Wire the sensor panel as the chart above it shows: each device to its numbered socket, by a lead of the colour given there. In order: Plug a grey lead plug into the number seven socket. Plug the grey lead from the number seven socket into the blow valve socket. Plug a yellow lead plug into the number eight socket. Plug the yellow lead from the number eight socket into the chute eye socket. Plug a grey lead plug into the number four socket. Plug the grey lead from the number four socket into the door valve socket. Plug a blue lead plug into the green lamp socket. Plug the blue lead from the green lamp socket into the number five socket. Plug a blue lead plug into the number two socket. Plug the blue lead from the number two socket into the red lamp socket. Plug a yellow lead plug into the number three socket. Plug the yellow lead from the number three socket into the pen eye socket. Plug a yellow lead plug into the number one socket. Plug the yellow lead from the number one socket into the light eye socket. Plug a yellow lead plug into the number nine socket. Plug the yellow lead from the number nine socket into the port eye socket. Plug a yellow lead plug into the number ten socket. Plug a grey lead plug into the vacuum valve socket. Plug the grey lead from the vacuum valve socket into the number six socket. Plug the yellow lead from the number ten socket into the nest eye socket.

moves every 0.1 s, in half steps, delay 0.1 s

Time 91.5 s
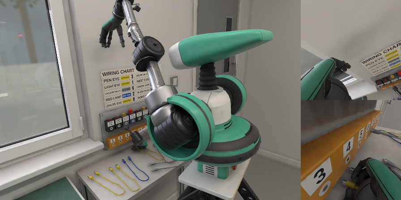C515 R466667539458585533561499579012t517528606i517566608m507544574r490540566l479539559e540582515 L454496495497600502579503439096t515512623i521394624m504394625r487393622l472396602e497506422

hold
hold
hold
hold
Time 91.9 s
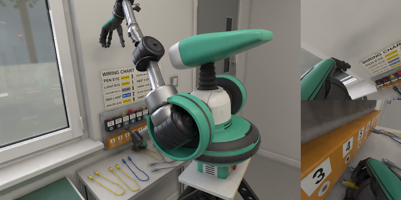C515 R466667539458585533561500579012t517528606i517566608m507544574r490540566l479539559e540582516 L454496495497600502579503439096t515512623i521394624m504394625r487393622l472396602e497506422

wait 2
R500500498
R498500498
R498500496
R496500496
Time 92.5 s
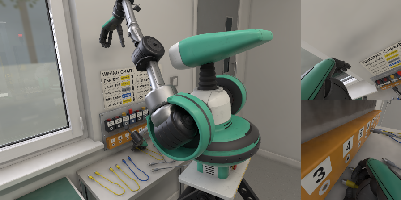C515 R466667539458585533561500579012t517528606i517566608m507544574r490540566l479539559e540582515 L454496495497600502579503439096t515512623i521394624m504394625r487393622l472396602e497506422

R496502496
R496502496
hold
R498500496
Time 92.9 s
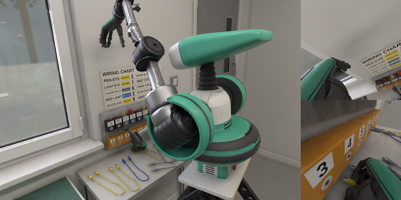C515 R465667538458585533561500579012t517528606i517566608m507544574r490540566l479539559e539583515 L454496495497600502579503439096t515512623i521394624m504394625r487393622l472396602e497506422

R498502496
R498504496
R498506498
R496506498
